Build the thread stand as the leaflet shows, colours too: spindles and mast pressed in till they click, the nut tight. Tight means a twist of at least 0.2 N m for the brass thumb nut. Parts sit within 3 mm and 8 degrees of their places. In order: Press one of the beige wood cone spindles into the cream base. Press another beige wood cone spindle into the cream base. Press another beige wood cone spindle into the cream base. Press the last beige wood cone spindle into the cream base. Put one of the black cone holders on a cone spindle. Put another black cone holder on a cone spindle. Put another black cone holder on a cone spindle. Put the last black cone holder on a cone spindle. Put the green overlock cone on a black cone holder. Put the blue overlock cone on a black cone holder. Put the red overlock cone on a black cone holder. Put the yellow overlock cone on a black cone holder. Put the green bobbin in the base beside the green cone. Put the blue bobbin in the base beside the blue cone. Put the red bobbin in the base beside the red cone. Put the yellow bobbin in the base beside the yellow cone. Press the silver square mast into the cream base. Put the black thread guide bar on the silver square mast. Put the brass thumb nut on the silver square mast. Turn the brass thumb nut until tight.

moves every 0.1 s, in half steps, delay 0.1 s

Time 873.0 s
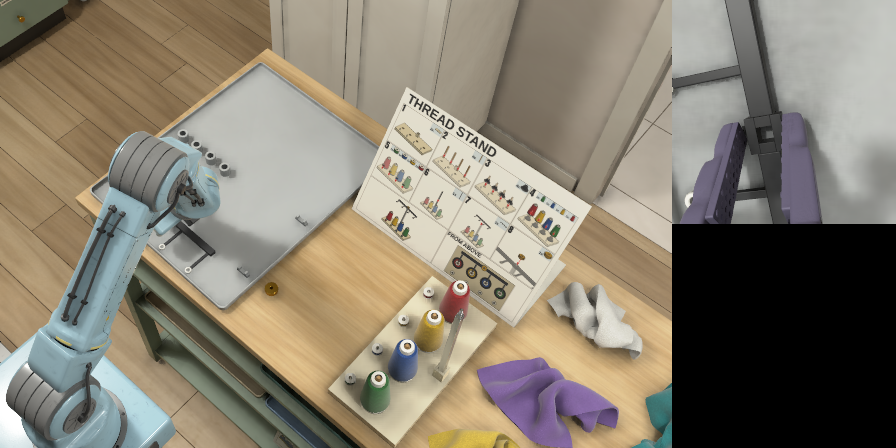C558 R425864486463587534568500574022e438748429

hold
R500488500
R500466500
R500456500
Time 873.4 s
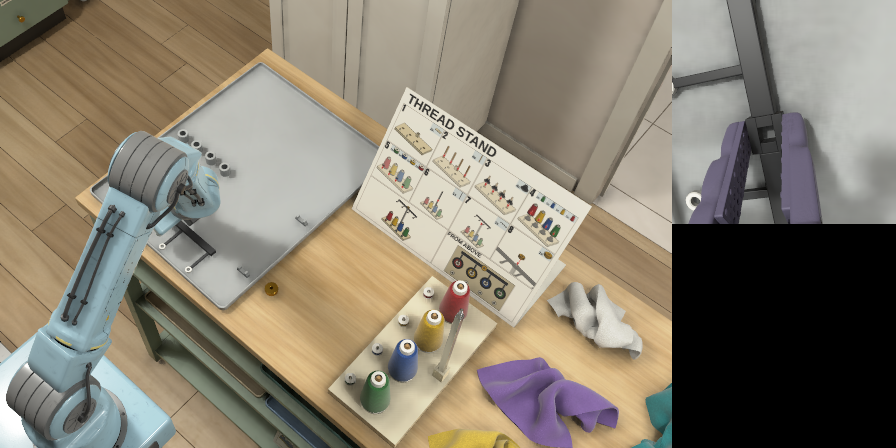C558 R425863487463587534568500574021e438748429

R500464500
R500478500
R500490500
hold
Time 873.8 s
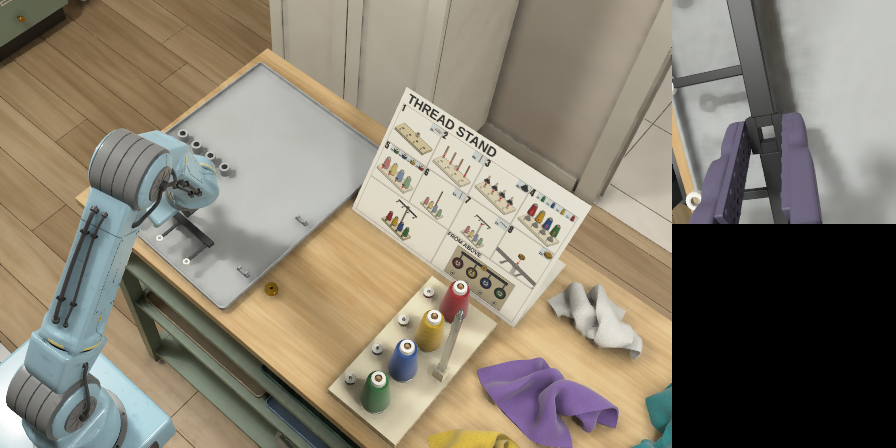C558 R425855486463587534568500574021e433742426

hold
hold
R516486489500506500500
R537472476500512500500
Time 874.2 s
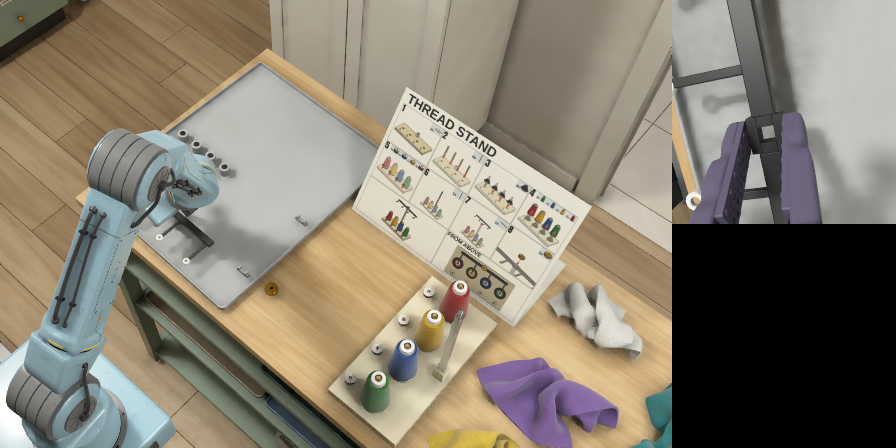C558 R425855486463587534568500573021e432742426

R559462462500518500500
R573460452500524500500
R580458446500526500500
R578458445500526500500
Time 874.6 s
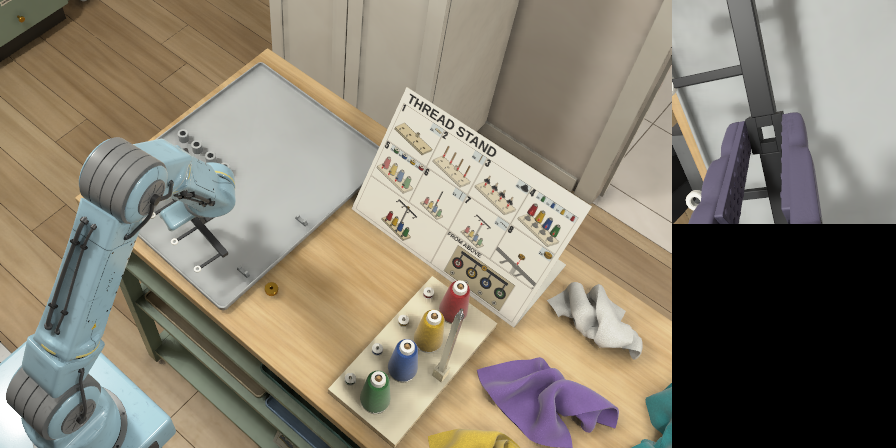C558 R439846477469586540579500562021e433736417

R578460447500526500500
R580460446500526500500
R582460446498528500500
R580460446500526500500
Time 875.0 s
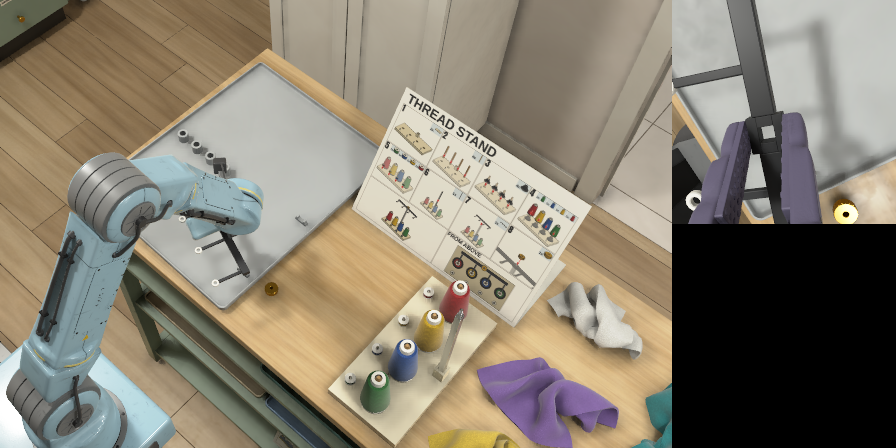C558 R457837465477586545589500545021e432731405

R578460447500526500500
R582460444500526500500
R582460446500526500500
R581460448500526500500
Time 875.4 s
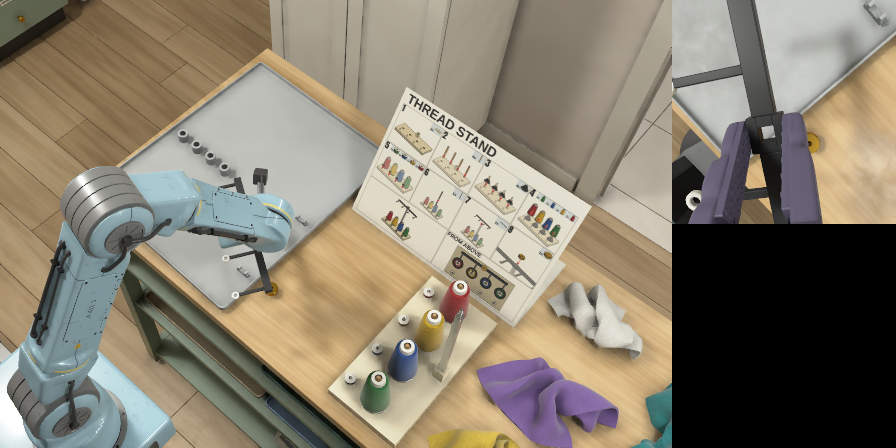C558 R475828453487587548597500526021e432728397

R580458446500526498500
R582460446500526498500
R582460446500526500500
R584460446500526500500
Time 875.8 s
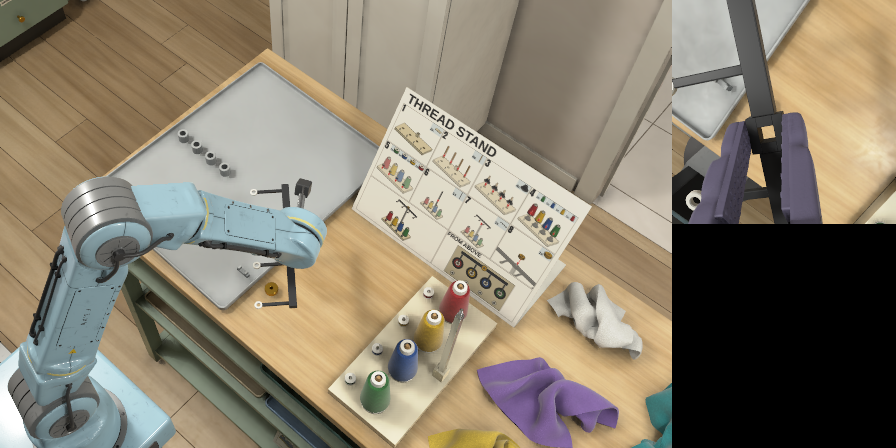C558 R493819442497587550600500506021e433726392

R580460444500526500500
R578460447500526500500
R582458444500528500500
R582458444500528500500
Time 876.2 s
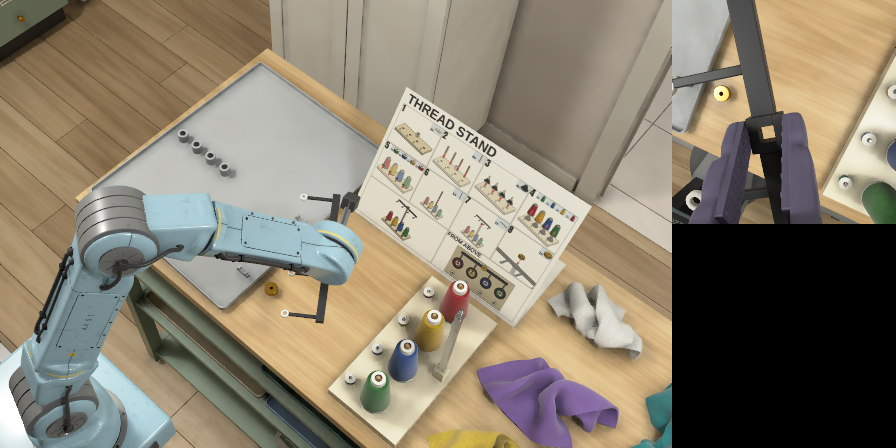C558 R511810429507587550599501486021e436727390

R582458444500526498500
R580460446500526498500
R580458444500526500500
R580460444500526500500
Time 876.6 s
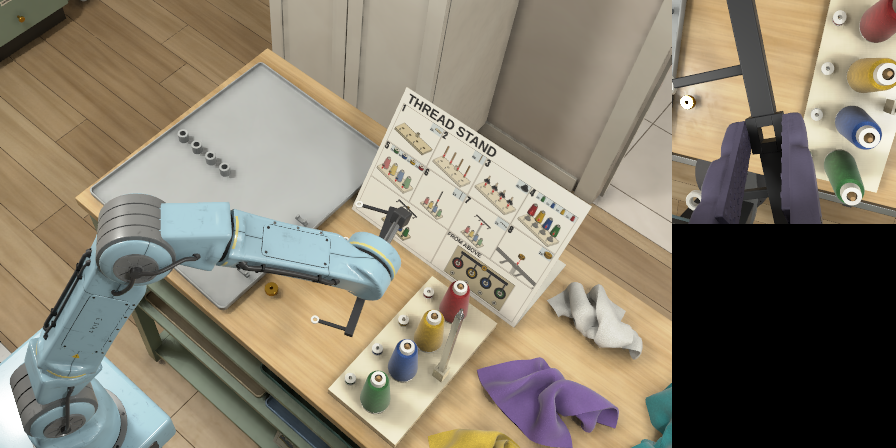C558 R529801417517587547594500466021e442730388

R582460442500526500500
R582460442500526498500
R580462442500526498500
R578464445500526498500
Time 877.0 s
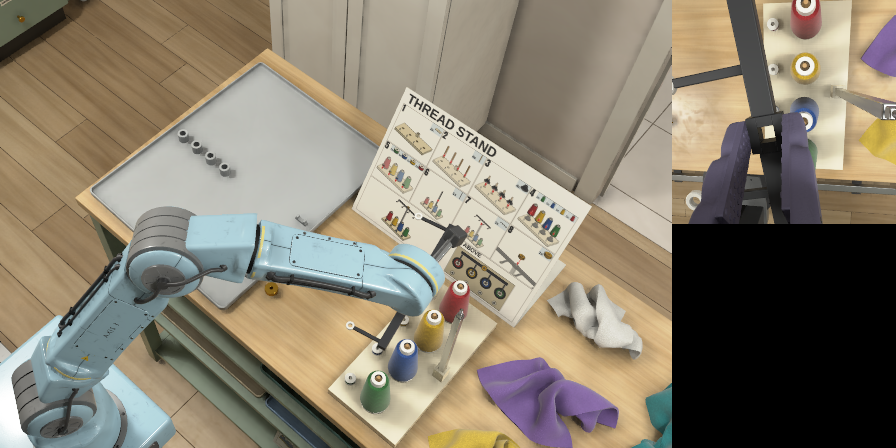C558 R547792404526587542585500448021e452735387

R571476450500524500500
R557490462500518500500
R535506478500510498500
R513518492502504498500
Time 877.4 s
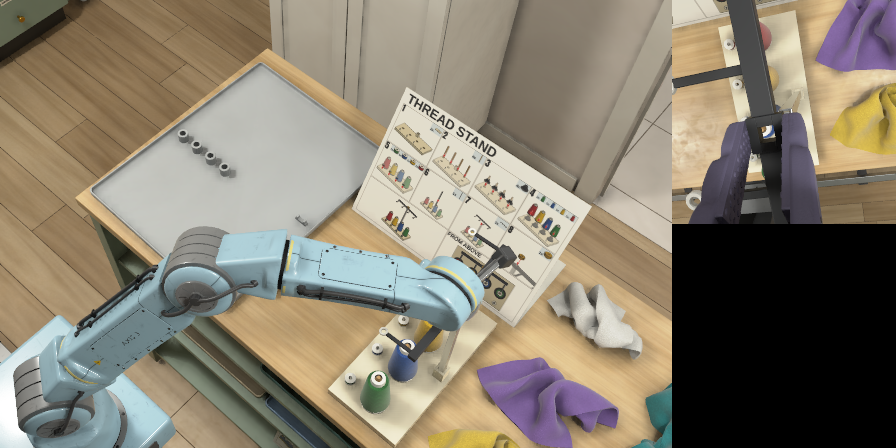C558 R561787395532587538576500435021e463744385

R500514498
hold
hold
R500500502
hold
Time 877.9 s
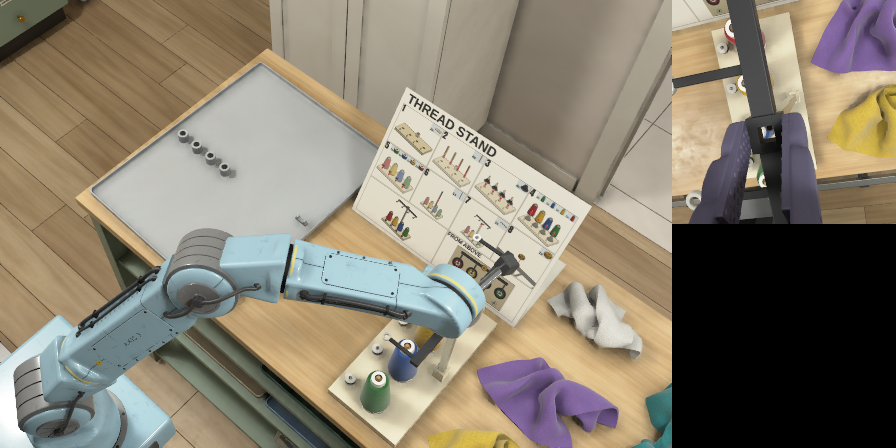C558 R562790394533587538575500434021e464745384

R500506502
R498510502
R498512502
R500508500
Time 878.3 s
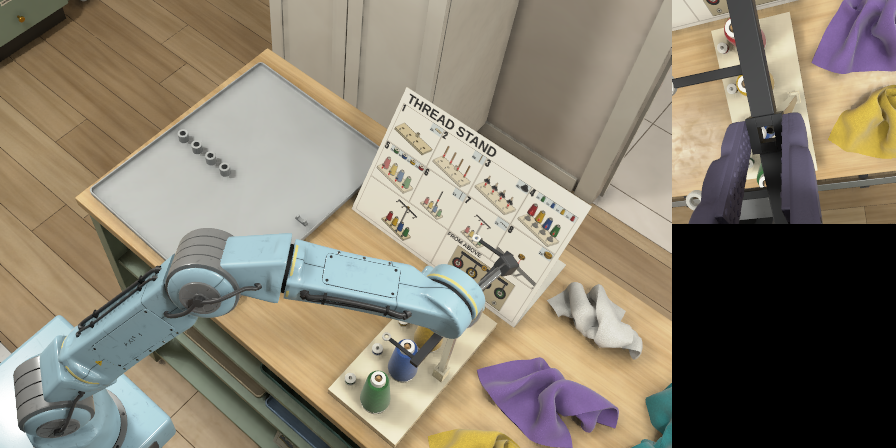C558 R562791394533587538575500434021e464745385

R500508500
R500508500
hold
hold
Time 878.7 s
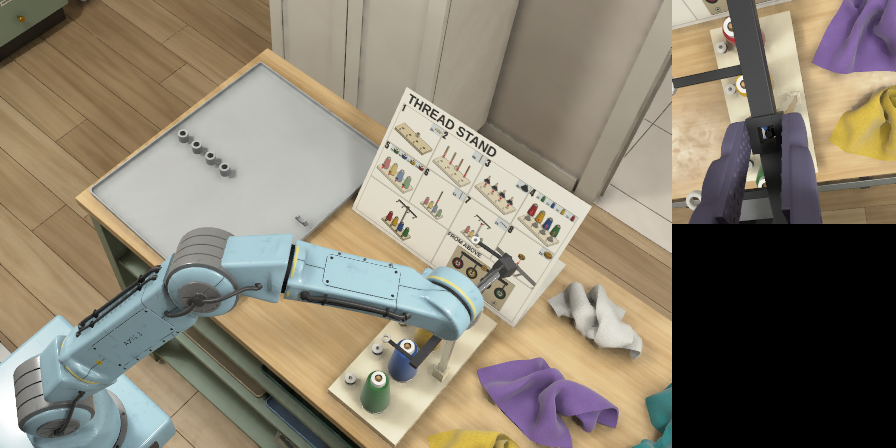C558 R562793395533587538575500434021e464745385

hold
R500504498508500501500
R499508496514500502500
R501510494516500501500e504498475
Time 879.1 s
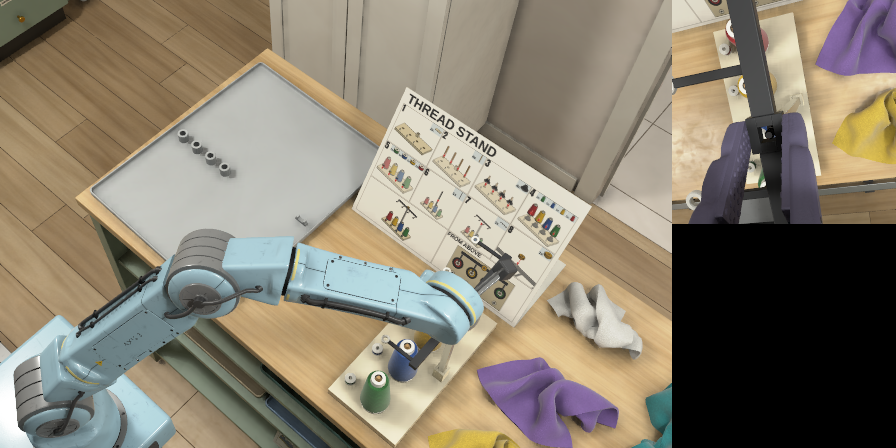C558 R562794394532585541575503434021e464745384

R499510496514500502500e504498477
R499508496508500501500e502500488
R500506500
R502504502
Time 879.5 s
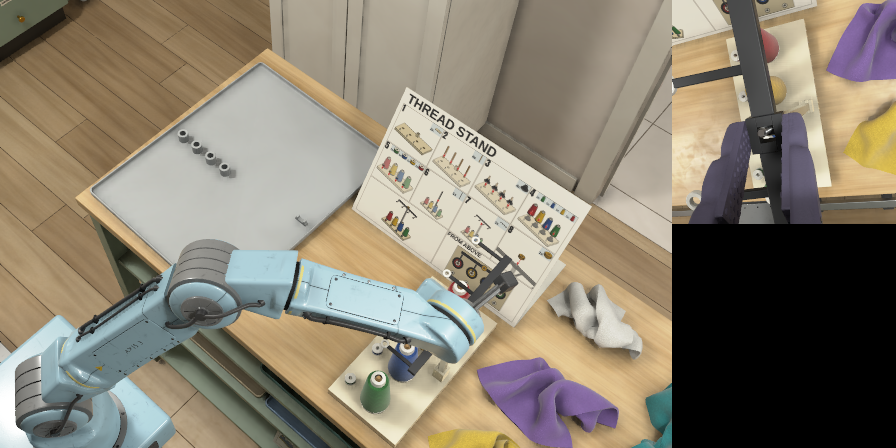C558 R562796394532582548575509435021e465745380

R505502503
R505504505
R503504506
R501504506
